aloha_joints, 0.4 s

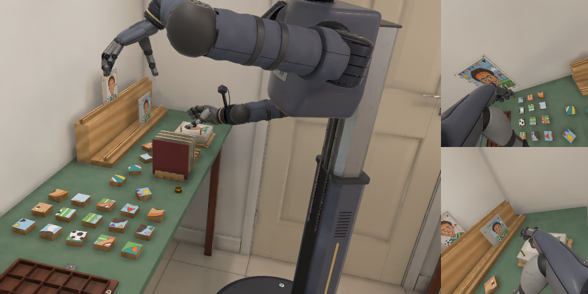R joints -46 8 6 125 -61 -45 158, 319 -402 902, 89 -9 -45, -10 -99 0, 96, tips 15 -29 113, 21 122 114, 4 123 115, -13 123 111, -29 119 90. L joints 99 16 -85 106 64 -94 88, 508 -29 1182, 0 0 -100, -100 0 0, 96, tips 15 12 123, 21 -106 124, 4 -106 125, -13 -107 122, -28 -104 102. Torso joints 794. Base. Camera 466 1025 1470, -17 -89 -42, -98 15 8
[1.734, 0.272, -1.486, 1.845, 1.111, -1.644, 1.535, 1.00, 0.015, 0.012, 0.123, 0.021, -0.106, 0.124, 0.004, -0.106, 0.125, -0.013, -0.107, 0.122, -0.028, -0.104, 0.102, -0.804, 0.147, 0.107, 2.177, -1.059, -0.786, 2.754, 1.00, 0.015, -0.029, 0.113, 0.021, 0.122, 0.114, 0.004, 0.123, 0.115, -0.013, 0.123, 0.111, -0.029, 0.119, 0.090, 0.794, 0.000, 0.000, 0.000]

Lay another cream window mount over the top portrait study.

[1.734, 0.277, -1.486, 1.848, 1.111, -1.643, 1.535, 1.00, 0.015, 0.012, 0.123, 0.021, -0.106, 0.124, 0.004, -0.106, 0.125, -0.013, -0.107, 0.122, -0.028, -0.104, 0.102, -0.856, 0.113, 0.182, 2.115, -1.282, -0.400, 3.006, 1.00, 0.015, -0.029, 0.113, 0.021, 0.122, 0.114, 0.004, 0.122, 0.115, -0.012, 0.124, 0.111, -0.029, 0.119, 0.090, 0.794, 0.000, 0.000, 0.000]
